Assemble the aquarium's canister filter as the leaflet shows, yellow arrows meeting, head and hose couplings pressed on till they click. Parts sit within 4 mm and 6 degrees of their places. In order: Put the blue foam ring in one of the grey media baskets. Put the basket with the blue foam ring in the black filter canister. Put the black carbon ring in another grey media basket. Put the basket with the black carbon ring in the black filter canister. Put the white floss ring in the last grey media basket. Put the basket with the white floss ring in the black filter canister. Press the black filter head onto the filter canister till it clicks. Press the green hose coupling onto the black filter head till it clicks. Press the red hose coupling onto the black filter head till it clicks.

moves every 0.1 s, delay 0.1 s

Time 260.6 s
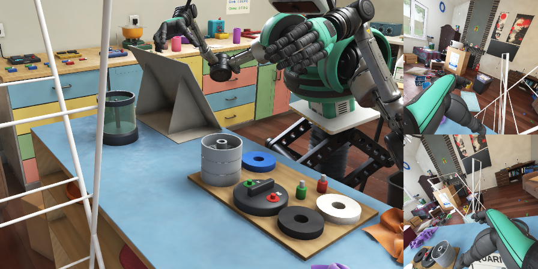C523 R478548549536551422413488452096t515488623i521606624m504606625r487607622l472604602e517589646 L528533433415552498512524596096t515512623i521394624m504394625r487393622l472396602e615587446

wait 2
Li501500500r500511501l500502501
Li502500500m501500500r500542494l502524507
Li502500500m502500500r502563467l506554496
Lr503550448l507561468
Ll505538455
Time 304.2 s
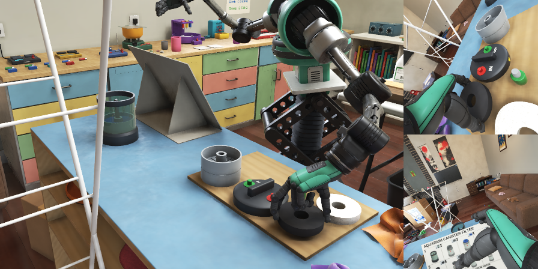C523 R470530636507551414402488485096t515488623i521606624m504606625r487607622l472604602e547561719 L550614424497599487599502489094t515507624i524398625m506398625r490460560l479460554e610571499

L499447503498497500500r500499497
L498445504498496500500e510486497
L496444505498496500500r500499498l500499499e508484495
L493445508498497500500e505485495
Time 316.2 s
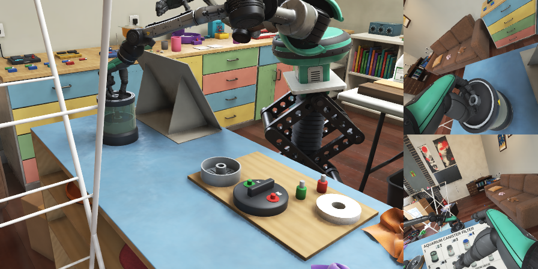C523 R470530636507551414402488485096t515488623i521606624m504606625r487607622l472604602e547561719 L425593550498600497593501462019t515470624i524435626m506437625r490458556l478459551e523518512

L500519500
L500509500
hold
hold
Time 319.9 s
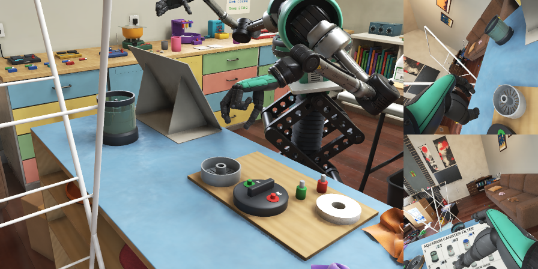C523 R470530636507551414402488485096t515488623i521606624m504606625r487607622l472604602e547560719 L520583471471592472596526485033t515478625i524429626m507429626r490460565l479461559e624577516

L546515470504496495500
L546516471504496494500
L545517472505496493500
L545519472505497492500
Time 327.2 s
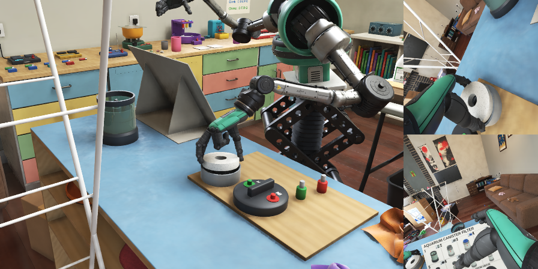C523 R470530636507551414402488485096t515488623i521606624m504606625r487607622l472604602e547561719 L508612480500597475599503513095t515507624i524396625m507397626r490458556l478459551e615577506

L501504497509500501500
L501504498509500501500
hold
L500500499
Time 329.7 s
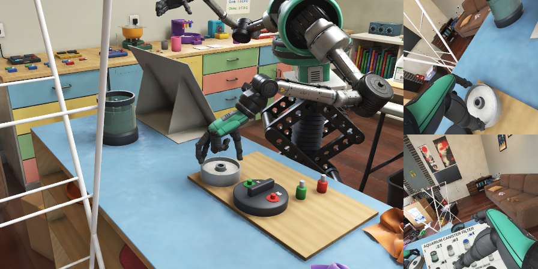C523 R470530636507551414402488485096t515488623i521606624m504606625r487607622l472604602e547561719 L508611479500600493599501514085t515503625i523405627m506400626r490460566l479461559e613575504

L500504500t500490500i500502498m500511500
L500504500t500490500i500505499m500511500
L500504500t500489500i500510500m500512500
L500504500t500490500i500511500m500512500
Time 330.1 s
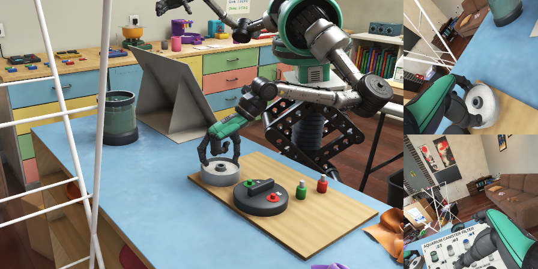C523 R470530636507551414402488485096t515488623i521606624m504606625r487607622l472604602e547561719 L508613479500600493599501514059t515489625i523413626m506416626r490460566l479461560e613576505

L500504500t500492500i500511500m500505500
L500504500t500498500i500504500m500506500
L501504500t500498500i500505500
L501504500t500498499i500502499m500503499
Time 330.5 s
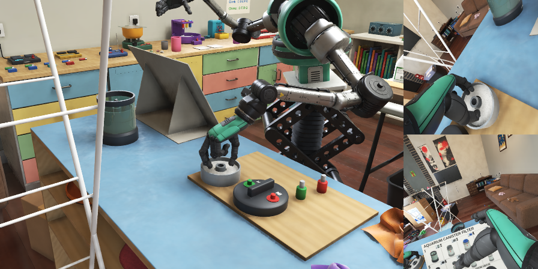C523 R470530636507551414402488485096t515488623i521606624m504606625r487607622l472604602e547561719 L508615479500600493599501513043t515482625i523423626m506425626r490460566l479461560e613576505

L500504500t500500499i500501500
Lt500499500i500501500
L500500500i500502500
hold
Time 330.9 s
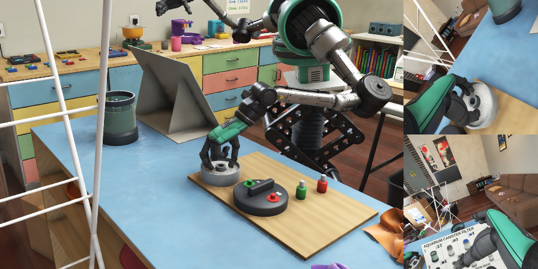C523 R470530636507551414402488485096t515488623i521606624m504606625r487607622l472604602e547561719 L508616479500600493599501514040t515481625i523426625m506426625r490460566l479461560e613576505

hold
L500501499t500496500i500503500m500503500
Lt500495500i500504500m500504500
L500501499t500495500i500504500m500504500
Lt500495500i500504500m500504500
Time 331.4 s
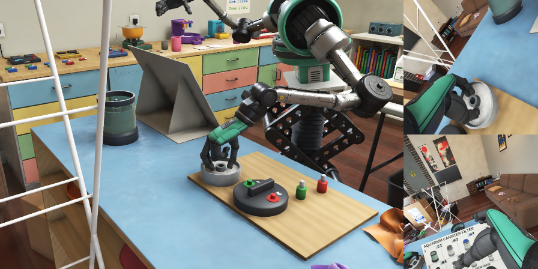C523 R470530636507551414402488485096t515488623i521606624m504606625r487607622l472604602e547561719 L508616479500600493599501514033t515477625i523429625m506429625r490460566l479461560e613576505

Lt500495499i501504500m500504500
Lt500495499i501504500m500504500
Lt500495500i500504500m500504500
Lt500501500i500505500m500504500
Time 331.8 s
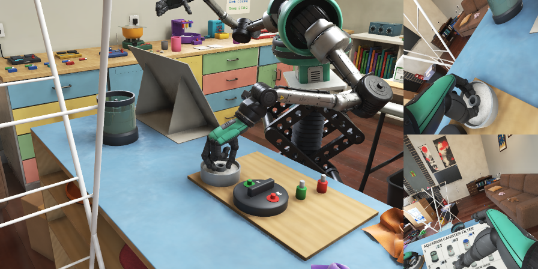C523 R470530636507551414402488485096t515488623i521606624m504606625r487607622l472604602e547561719 L508616479500600493599501514024t515473624i524434625m506434625r490460566l479461560e613576505

Li500505500m500504500
Lt500495499i499502500m500501500
Lt501486497i499503499m500503499r500500497l500499498
L500497500t502479494i499506497m500505497l501500497
L493485500500502500500t502480494i499508497m500507497r500500497l501500497
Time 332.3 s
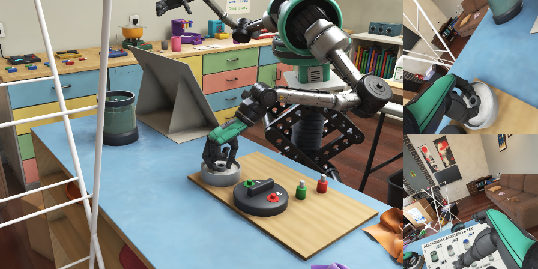C523 R470530636507551414402488485096t515488623i521606624m504606625r487607622l472604602e547561719 L508616479500600493599501514022t515472624i524435626m506436625r490460565l478461558e613576505

L483471502500504500500i498510497m500509497r500500497l501499497
L472463508500505500500i498511497m499509497r500500497l501499498
L464462516500506499500t501485496i498510498m499508497r500500497l500500498
L459465522500507500500t501488497i499508498m500506498r500499497l500500498
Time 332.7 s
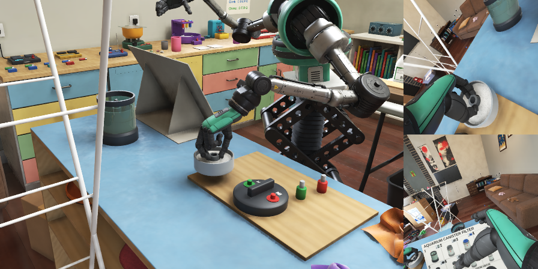C523 R470530636507551414402488485096t515488623i521606624m504606625r487607622l472604602e547561719 L502607480500600493600501509020t515471624i524435625m506436625r490460561l479460555e607574500

L458468525500508500500l500500498e461476474
L458471528500508500500t502486497r500499497l500499498
L458473530500507500500t502484495i499509497m500507497l500499498
L458475532501507501500t502482495i498509497m499508497r500499498
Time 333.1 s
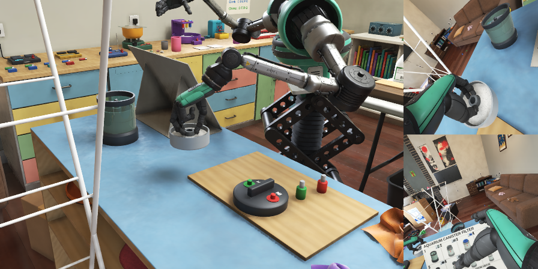C523 R470530636507551414402488485096t515488623i521606624m504606625r487607622l472604602e547561719 L485593490500600493600500498021t515471624i524436626m506436625r490459558l479460553e591565489

L458477534501507501500t502481494i498510497l500499499
L458479535501507501500r500499499
L459480535501507501500r500499499
L460481535501507501500e456413506
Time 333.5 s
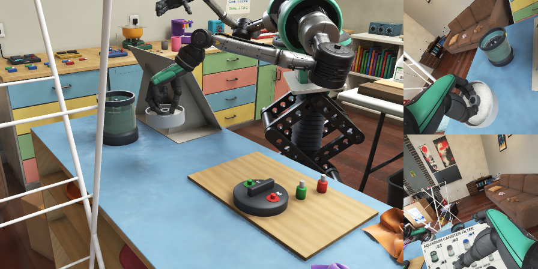C523 R470530636507551414402488485096t515488623i521606624m504606625r487607622l472604602e547561719 L467584504500600493599500488020t515471624i524435625m506436625r490458556l478458551e573546483

L459482536500507501500e452423519
L459486540501508501500e451444527
L459488542501508501500e453464530
L460490543501507501500
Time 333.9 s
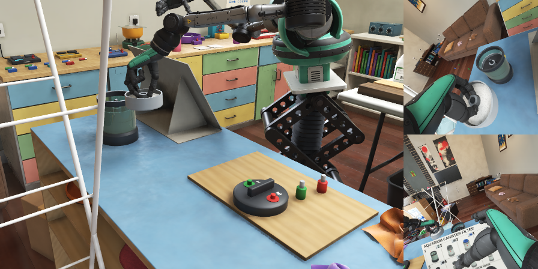C523 R470530636507551414402488485096t515488623i521606624m504606625r487607622l472604602e547561719 L449576521499600493597499477020t515471624i524435625m505436625r490457556l478458551e549511493

L461492544501507501500
L462495545501507501500
L465500545501507502500
L473504538501506502500
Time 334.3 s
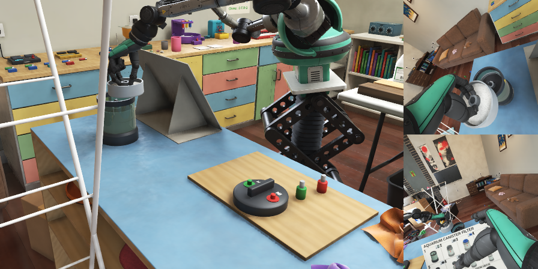C523 R470530636507551414402488485096t515488623i521606624m504606625r487607622l472604602e547561719 L433573539499600494594499467020t515471624i524435625m505436625r490457556l478458551e532507507

L482505527501505501500
L491503514
hold
L500500500
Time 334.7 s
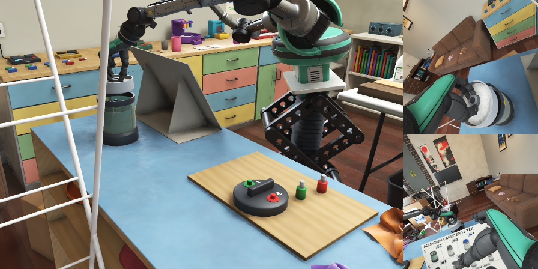C523 R469530636507551414402488485096t515488623i521606624m504606625r487607622l472604602e547561719 L427575549498600495592500462020t515471624i524435625m505436625r490457556l478458551e526508512

hold
L500501500
L498508501
L496516502501500500500
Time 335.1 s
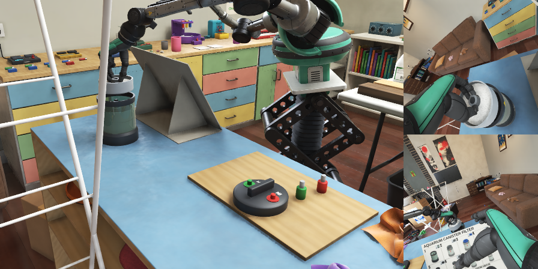C523 R470530636507551414402488485096t515488623i521606624m504606625r487607622l472604602e547561719 L426575549497600495592501462020t515471624i524435625m505436625r490457556l478458551e526508512

L497518502
L499515501
L500515500
L501516500
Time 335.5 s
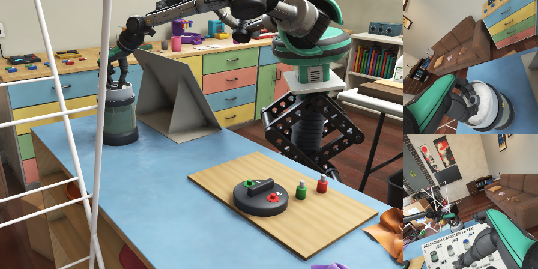C523 R469530636507551414402488485096t515488623i521606624m504606625r487607622l472604602e547561719 L425583550497600496592501462020t515471624i524435625m505436625r490457556l478458551e524512513

L500517499
L500515499
L500509500
hold
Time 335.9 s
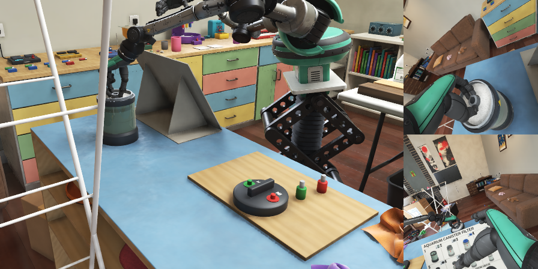C523 R470530636507551414402488485096t515488623i521606624m504606625r487607622l472604602e547561719 L425589550497600496593501462020t515471624i524435625m505436625r490457556l478458551e523514514

hold
hold
L501501500t501486496i499507498m500506498
L500502500t500495499i500503499m500502499
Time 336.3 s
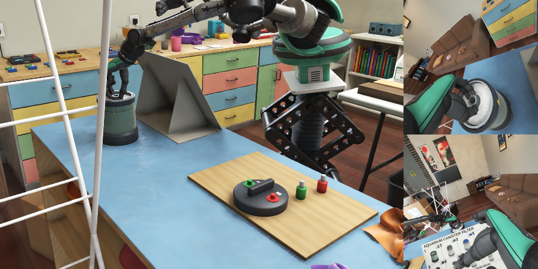C523 R470530636507551414402488485096t515488623i521606624m504606625r487607622l472604602e547561719 L425590550497600496592501462020t515471624i524435625m505436625r490457556l478458551e523514514

Lt500501500i500499500m500499500
L500500500t500501500i500499500m500499500
Lt500502500i500498500m500498500
L501497499t500502500i500498500m500498500
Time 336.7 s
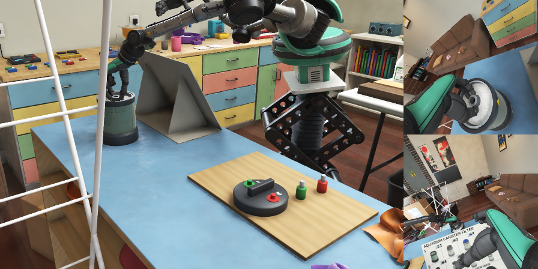C523 R470530636507551414402488485096t515488623i521606624m504606625r487607622l472604602e547561719 L425590550497600496592501462024t515473624i524433626m505434625r490457556l478458551e523514514

L499482494498501502500t500505500i500495500m500495500r500501501l500501501
L500468487497502504500t500504500i499496500r500501505l500501504
L510466474495504506500m501497500r500501504l500501503
L522475464494505508500r500503504l501502504
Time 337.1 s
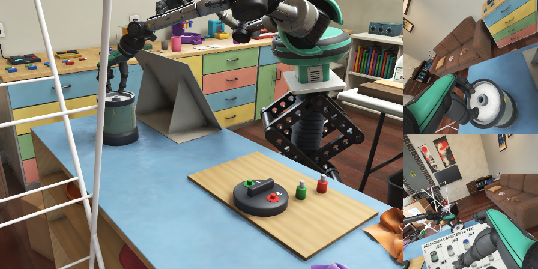C523 R469530636507551414402488485096t515488623i521606624m504606625r487607622l472604602e547561719 L426580544492599492591504459033t514477624i524429626m506429625r490458560l478459554e528511509

L530485458493506508500r500501505l501502503
L535492457493506508500t501500500l501501503
L538498458493506507500r500499503
L540501460494506507500r500500502l500500502
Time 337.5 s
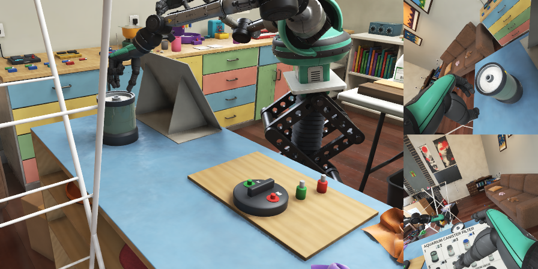C523 R470530636507551414402488485096t515488623i521606624m504606625r487607622l472604602e547561719 L439576527478596484587511451033t515477624i523429626m506429625r490459564l479461558e547512493

L541503461494505506500
L541504462494505505500
L541505463494506504500l500500501
L541507464494506503500e548582499
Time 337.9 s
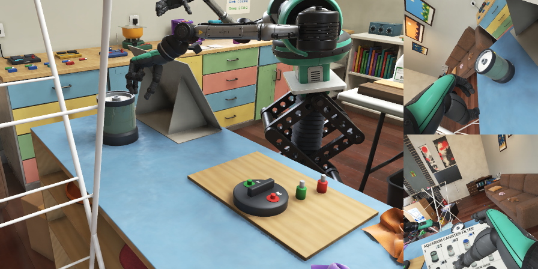C523 R470530636507551414402488485096t515488623i521606624m504606625r487607622l472604602e547561719 L453577513469593479582514445033t515477624i523429626m506429625r490460566l479461559e564528484

L542508463494505502500
L543509462494505501500
L542509462495505501500
L543510462496505500500
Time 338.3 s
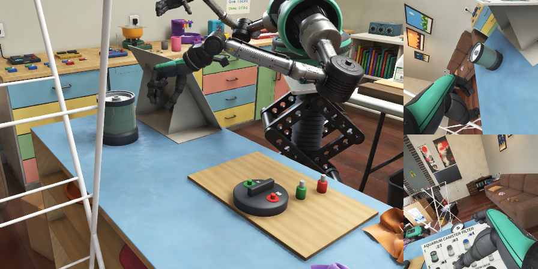C523 R470530636507551414402488485096t515488623i521606624m504606625r487607622l472604602e547561719 L472580496462589474576514436034t515477624i523429626m506429625r490460566l479461560e587563488

L543511463496505499500
L544511463497505498500
L544513464497505497500e525508512
L543514464498505496500e522505510
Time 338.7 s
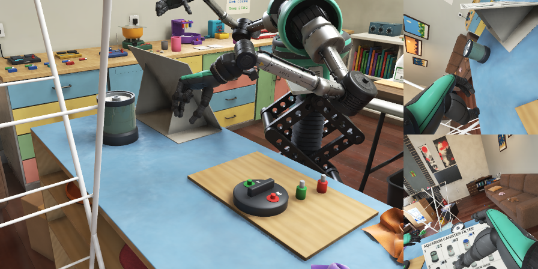C523 R470530636507551414402488485096t515488623i521606624m504606625r487607622l472604602e547561719 L489584481461588473571510430034t515477624i523429626m506429625r490460566l479461560e599571495

L543514465498505495500e518503509
L544515466499506495500e515503508
L544515467500506495500e514500506
L544516467500505494500e512497503
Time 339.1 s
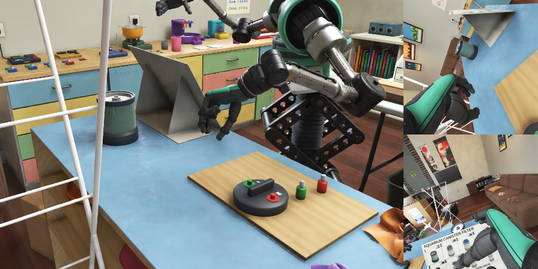C523 R470530636507551414402488485096t515488623i521606624m504606625r487607622l472604602e547561719 L507591467464590475565505425034t515477624i523429626m506429625r490460566l479461560e605573498

L543516468500505494500
L542517471500506494500
L535515478500505495500
L525511484500503496500
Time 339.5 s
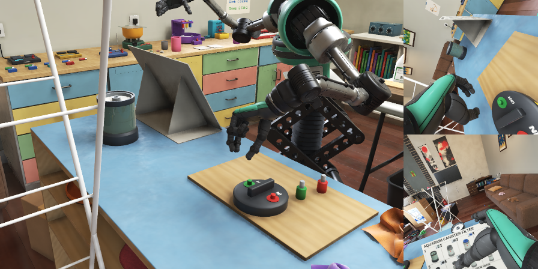C523 R470530636507551414402488485096t515488623i521606624m504606625r487607622l472604602e547561719 L523597456468592477560501420034t515477624i523429626m506429625r490460566l479461560e609572499

L514505491
hold
hold
hold
L509513493t500498500i500502500m500501500
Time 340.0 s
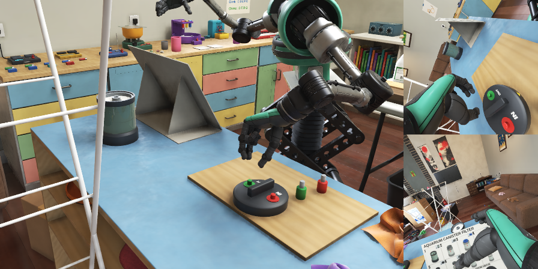C523 R470530636507551414402488485096t515488623i521606624m504606625r487607622l472604602e547561719 L527599454469593478559500419034t515477624i523429626m506429625r490460566l479461560e609571499

L516526488t500493499i500504499m500504499r500500499l500499499
L515531489t500498500i500501500m500501500r500500501l500499500
L507526494t500494499i500503499m500504499r500500499l500500499
L502521498t500502500i500500501m500499500r500500501l501500501
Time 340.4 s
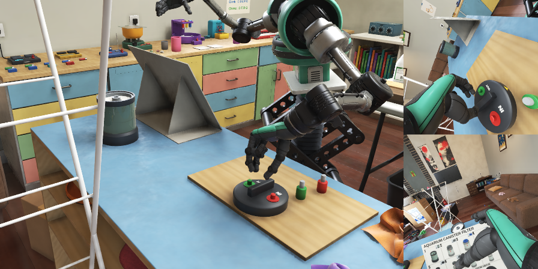C523 R470530636507551414402488485096t515488623i521606624m504606625r487607622l472604602e547561719 L531608450469593478559500419027t515473624i523431625m506431625r490460566l478461559e610573501

L500516500
L500509500
hold
Li500500499
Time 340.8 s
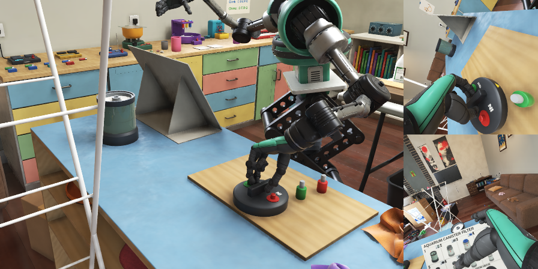C523 R470530636507551414402488485096t515488623i521606624m504606625r487607622l472604602e547561719 L531614449470593478559500419029t515475624i523431626m506431625r490460566l479461560e610575502

hold
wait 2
L500500500500499500500t500496500i500504500m500504500
hold
Lm500504500
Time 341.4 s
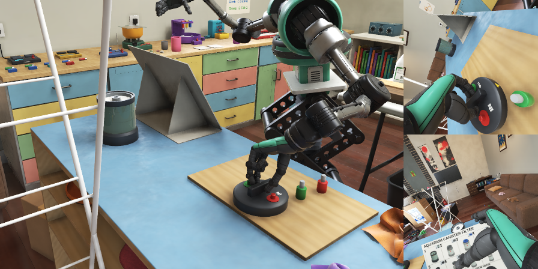C523 R470530636507551414402488485096t515488623i521606624m504606625r487607622l472604602e547561719 L531614449470593477560500420023t515472624i524434625m506434625r490460566l479461560e610575502

Lt500497500i500504500m500504500
Lt500497500i500504500m500504500
Li500504500m500504500
Lt500497500i500504500m500505500
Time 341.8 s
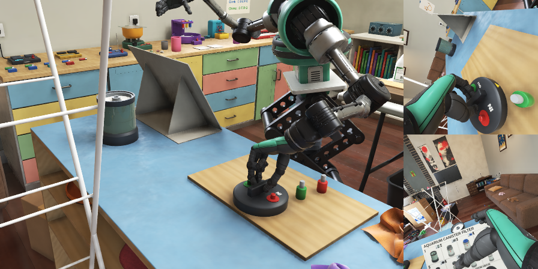C523 R470530636507551414402488485096t515488623i521606624m504606625r487607622l472604602e547561719 L531614449470593477560500420016t515469624i524438625m506438625r490460566l479461560e610575502

Lt500497500i500499500m500505500
Lt500497500i500499500m500499500
L500498501t500496499i500503499m500503499r500500499l500500499
L496485505t501485495i499509497m499508496r500500497l500500497e503494497
L489471511t502476490i498514495m499514493
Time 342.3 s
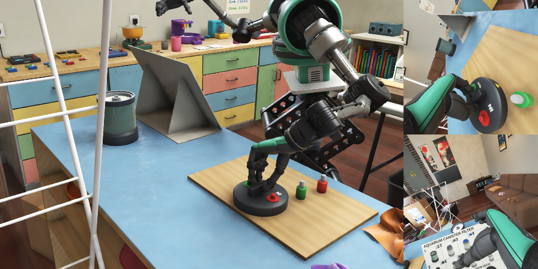C523 R470530636507551414402488485096t515488623i521606624m504606625r487607622l472604602e547561719 L531614450470593477560500420013t515468624i524439625m507439626r490460566l479461559e610574502

L478464520t502474489r500500497l500500497
L469467528i497514496m499513494r500500497l500500498
L464472533l501500498
L462476535i498514495r500500497l501499498
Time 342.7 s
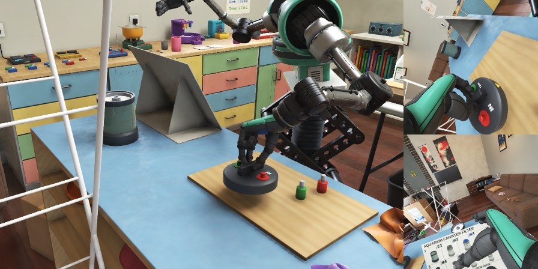C523 R470530636507551414402488485096t515488623i521606624m504606625r487607622l472604602e547560719 L522600459470593477560499420010t516466624i523440625m506441625r491460562l479461556e609572500

L462478536i498514494l500499498
L462479537r499500497l500500498
L461481537l500500498e483490487
L460482537
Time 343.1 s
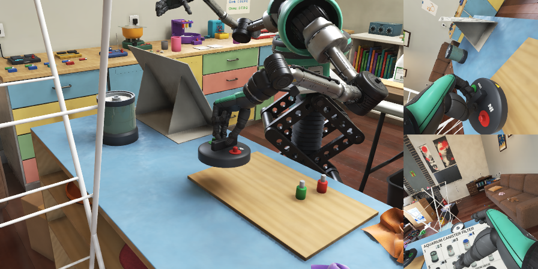C523 R470530636507551414402488485096t515488623i521606624m504606625r487607622l472604602e547560719 L506592474470593477560499420010t515466624i523441625m506441625r490460559l479460553e603570495

L461483537r500499498l500499498
L461484537
L460484538
L459485538r500498499l500499499
